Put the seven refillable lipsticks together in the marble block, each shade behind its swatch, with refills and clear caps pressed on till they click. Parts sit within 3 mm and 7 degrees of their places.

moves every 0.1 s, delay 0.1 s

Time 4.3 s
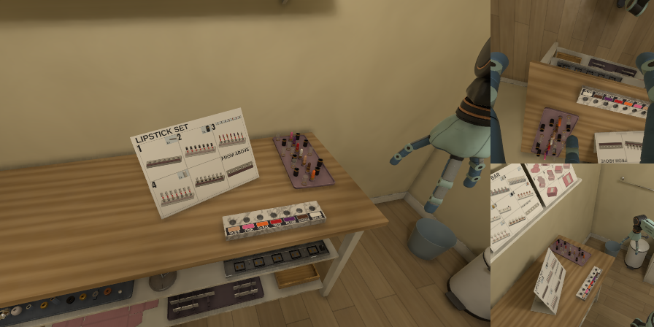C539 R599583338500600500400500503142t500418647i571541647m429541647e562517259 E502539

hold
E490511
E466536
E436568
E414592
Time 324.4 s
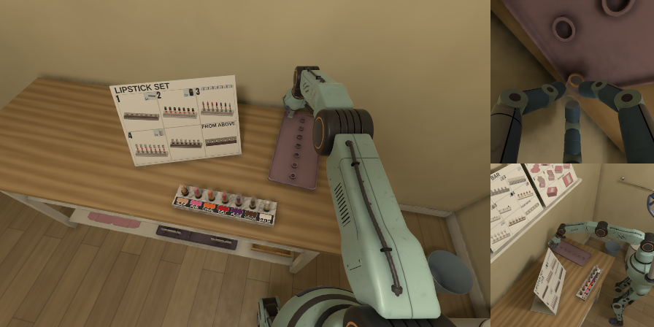C556 R551673440500592539403510476017t500483646i515508646m487508646e552591332 E497556

R500475487
R500475476
R500476467
R499477462i489494493
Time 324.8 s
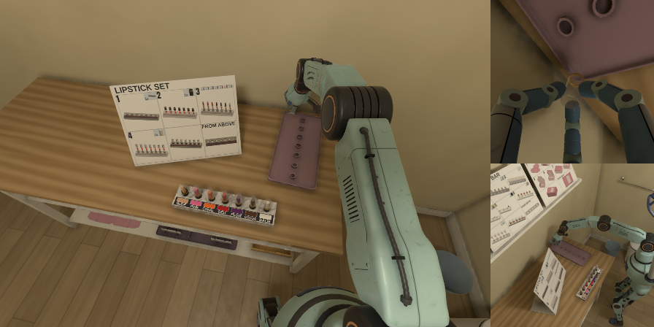C556 R551663434500592539403510476017t500483646i514508646m487508646e552572329 E497556

R497480461499501500500t500511495i487493492m512491493
R493484461499504500500t500512494i486492491m514490492
R486489461498507500500t500513494i485492492
R480494462497510501500i486492492
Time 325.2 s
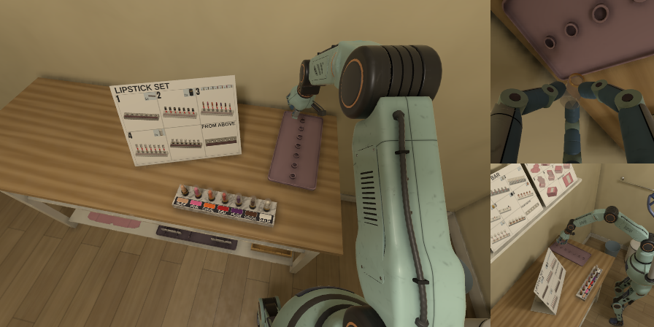C556 R550654418501592540403510479016t500483646i514508646m487508646e550550320 E497556

R477497464497512501500
R476498463497512500500
R476498463498512500500
R476498463498512501500
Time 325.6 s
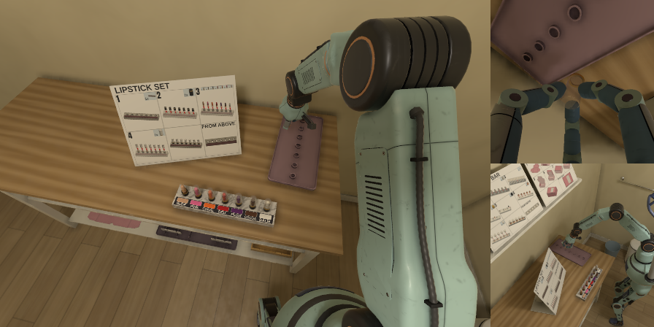C556 R540652401506593537401509495016t500484646i514508646m487508646e544538312 E497556

R476497463497513501500
R476497463497513501500
R475497464498512501500
R475497464498512501500
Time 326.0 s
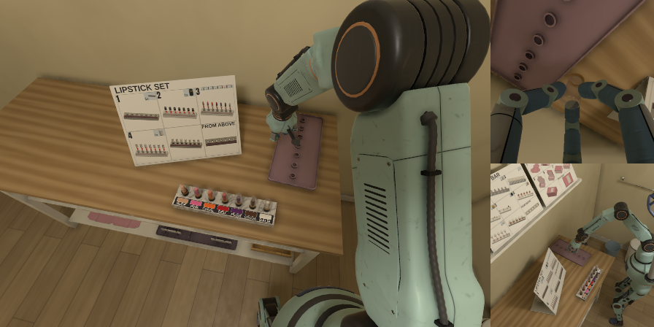C556 R530651385511594533401507513016t500484646i514508646m487508646e538531304 E497556

R475497464497513501500
R475497465497513501500
R473498467498512501500
R469498472498510501500
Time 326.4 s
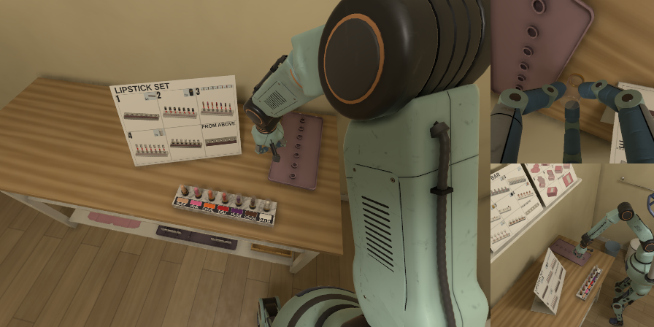C556 R519650369516595528405507532016t500484646i514508646m487508646e532526297 E497556

R464498478498508501500
R461499484498507501500
R458500486499506500500t500511495i489492494m512491493
R457500487499506500500t500509495i491493495m510492494
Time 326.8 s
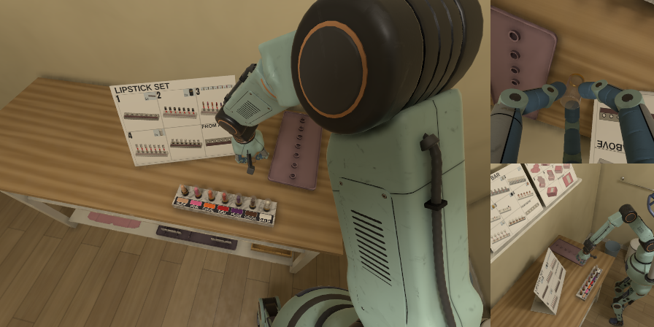C556 R504649359518595524410506544016t500484646i514508646m487508646e525526293 E497556

R457499488499506501500t500509496m510492495
R458499488499506501500i491494495
R458499487499506501500
R457499487499506501500
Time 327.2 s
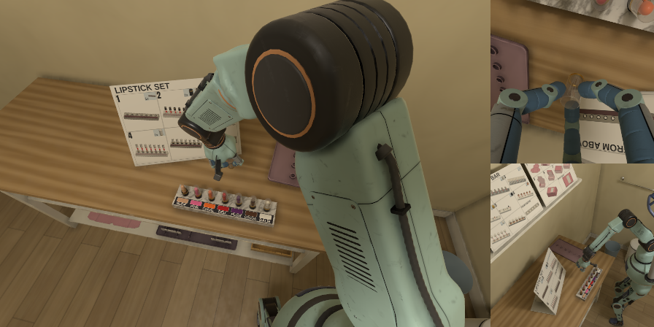C556 R485648353520596521415507552016t500483646i514508646m486507646e515529292 E497556

R457499487499506501500
R458499486499506501500
R458499486499506501500
R458499487499506501500
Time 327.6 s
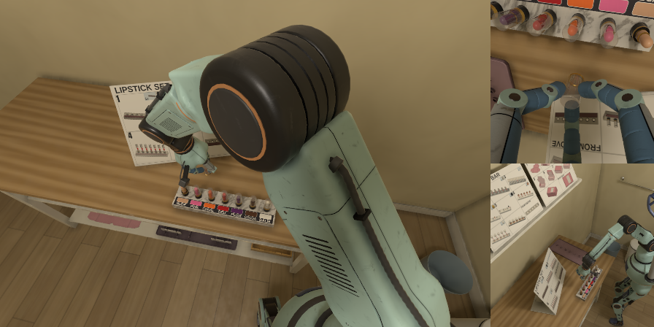C556 R467648347521596517420507560016t500483646i514508646m487507646e505534290 E497556

R462501488499506501500
R468503490499505501500
R478508493t500510495i490494495m510492494
R490513496500501500500
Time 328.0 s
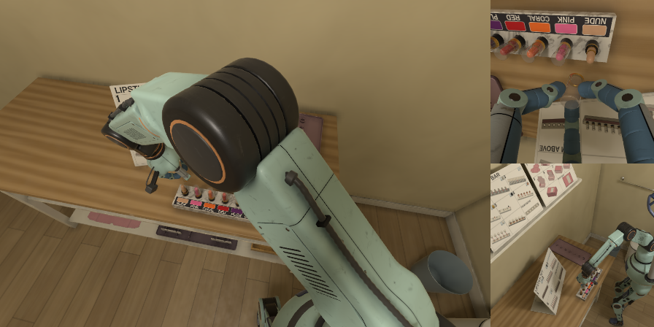C556 R450648341522597514426507566016t500483646i514508646m487507646e496541289 E497556

R498514499
R500510500
R500506500500500501500
hold
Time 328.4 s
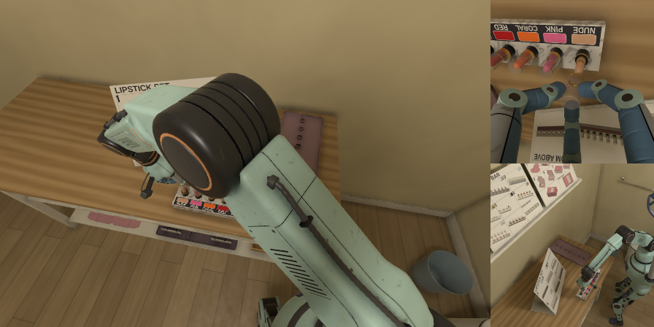C556 R448653340522596514426507567016t500483646i514508646m486507646e493545290 E497556

hold
hold
hold
R500501500
R501503500
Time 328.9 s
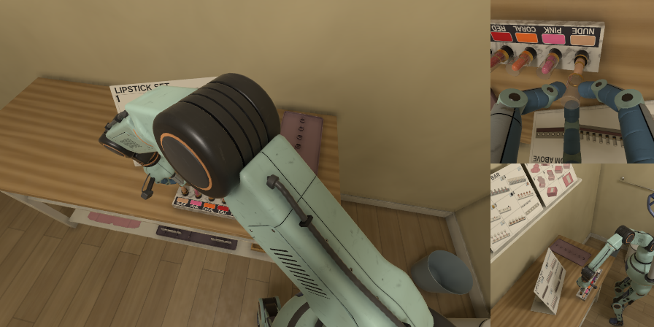C556 R448654340522597514426507567016t500483646i514508646m486507646e493545290 E497556

R501505501
R500505501
R499505500
R500505500
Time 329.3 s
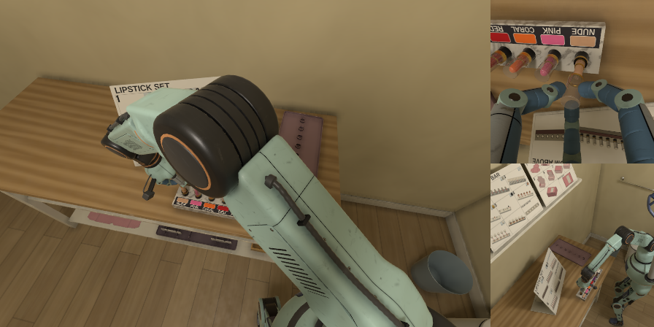C556 R448656340522597514426507567016t500483646i514508646m486507646e493546290 E497556

R500505500
R500505500
R500506500
R500506500
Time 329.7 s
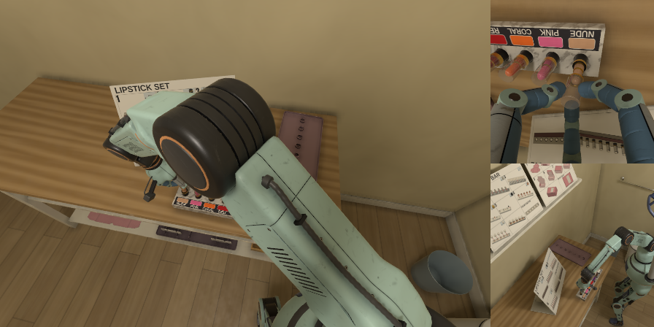C556 R448658340522597514426507567016t500483646i514508646m486507646e492547291 E497556

R500505500
R500504500i491494496m510493495
R501505500
R500506500
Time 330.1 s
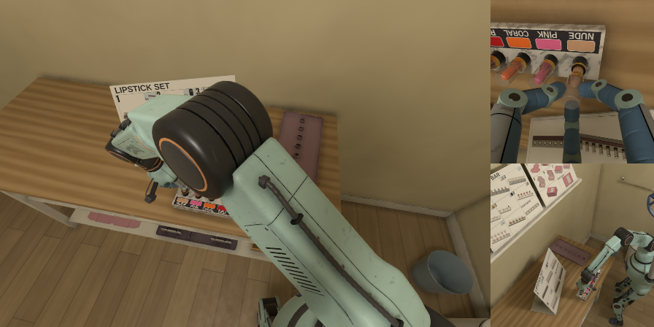C556 R448660340522597514426507567016t500483646i514508646m487507646e491548291 E497556

R500506500
R500505500
R500505500
R500505500
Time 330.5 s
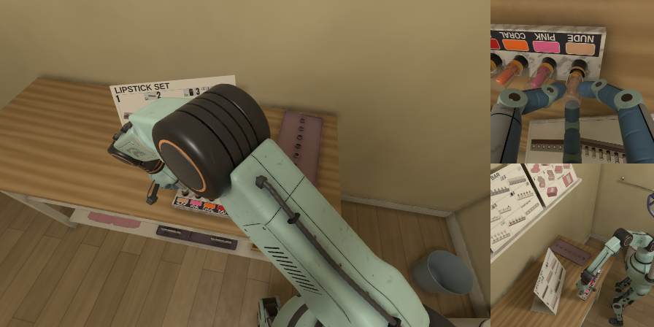C556 R448663340522597514426507567016t500484646i514508646m487508647e491549292 E497556

R500505500
R500505500
R500506500
R500506500
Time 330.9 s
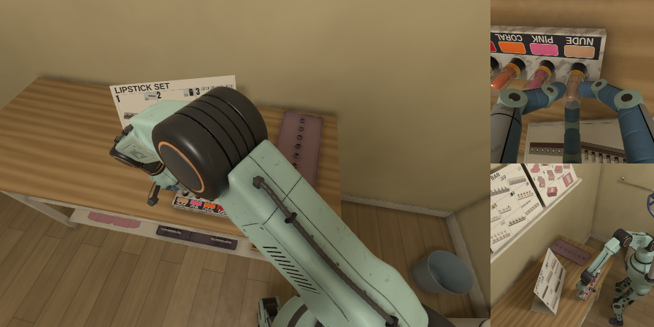C556 R448665340522597514426507567016t500484646i514508646m486508647e490551292 E497556

R500507500i490494494m511492493
R501507500t500511495i488493493m513491492
R501500500t499512494i487493493m514490491
R500499501i488493494m514491492
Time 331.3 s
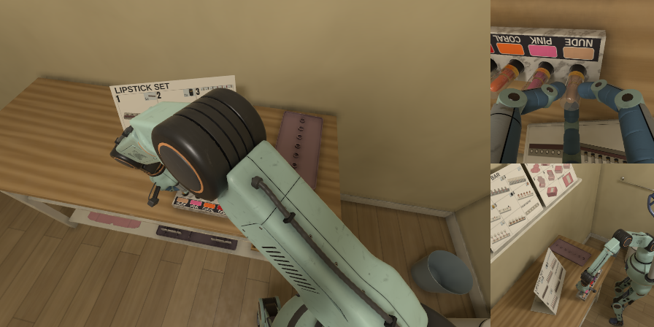C556 R447665340521597514426507567016t500483646i514508645m486507646e490551293 E497556

hold
hold
hold
hold
R501501500t500506497i494496497m507495496
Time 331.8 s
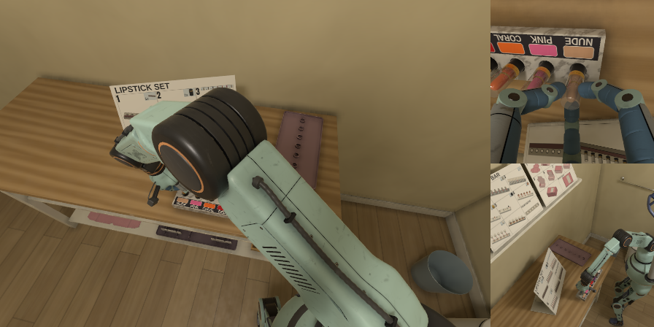C556 R447665340522597514426507567016t500484646i514508645m487507646e490551292 E497556

Rt500501500i499500500m501500500
Rt500498500i502501500m498501500
Rt500496500i503502500m497502500
Rt500491500i508505500m491505500
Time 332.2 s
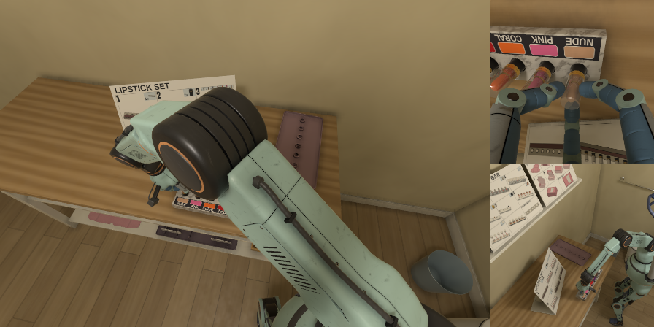C556 R448665340522597514426507567020t500482646i515509646m485508647e490551292 E497556

Rt500490500i510506501m491505500
Rt500494500i507504501m493504500
Ri503502501m497502500
hold
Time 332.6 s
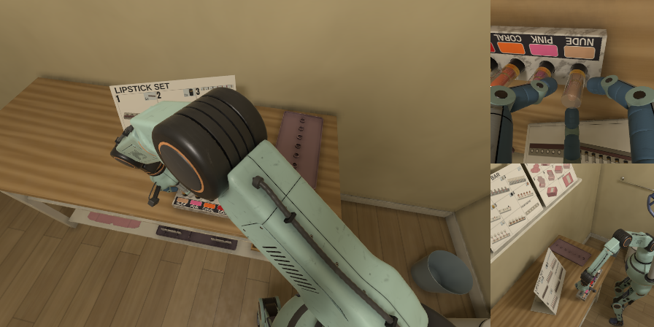C556 R448665340522597514426507567039t500472646i524514646m476513646e490551292 E497556

R500499500
R500497500
R500495500
R500493500
R500490500
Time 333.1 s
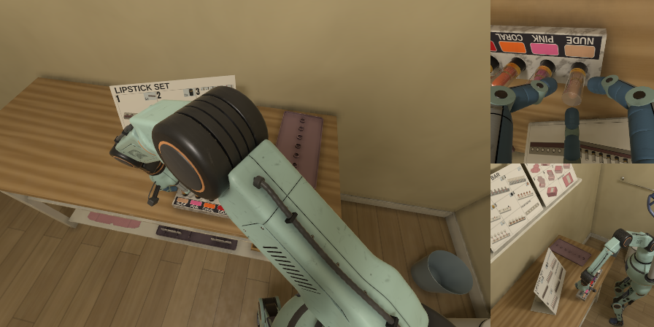C556 R448664340522597514426507567039t500472646i524514647m476513646e491550292 E497556

R500487500
R500486500
R499487500
R499489500
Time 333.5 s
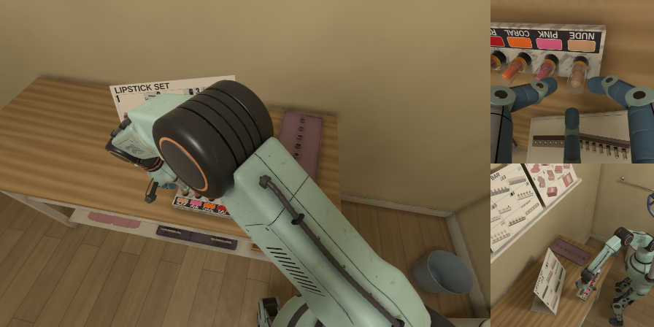C556 R448659340522597514426507567039t500472646i524514647m476513646e492547291 E497556

R500493500t500500501
hold
hold
R500500500
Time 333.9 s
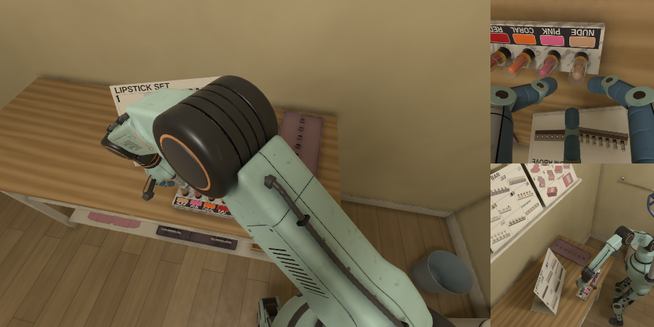C556 R448656340522597514426507567039t500472647i524514647m476513646e493546290 E497556

hold
R500497500t500489500i510505500m490506500
R500492499t500477500i520511500m480512500
R501485498t500467500i529517500m471517500
R502479497t500463500i533519500m467519500
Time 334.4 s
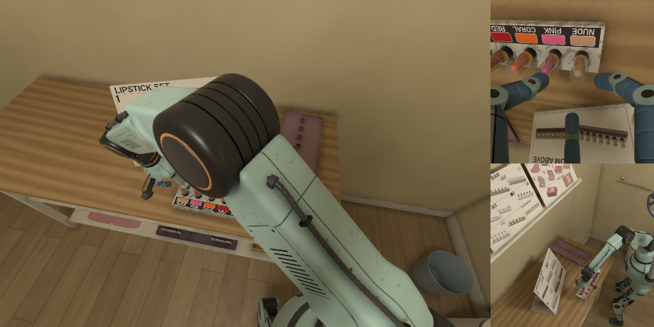C556 R448653340522597514426507567068t500457647i536520647m464520647e493545290 E497556

R504475495t500468499i530518499m469518499
R509472492499500501500t500482500
R516475486498500503500t500492500m490506499
R522479482497500504500t500494499
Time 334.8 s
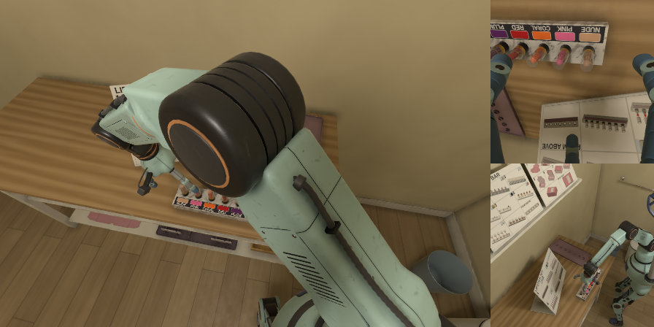C556 R451642337520597513426506567142t500421647i569540647m430540647e498537287 E497556

R526483479496500505500
R528484478496500505500t500498499
R529484478496500505500t500501500
R529484478495500506500
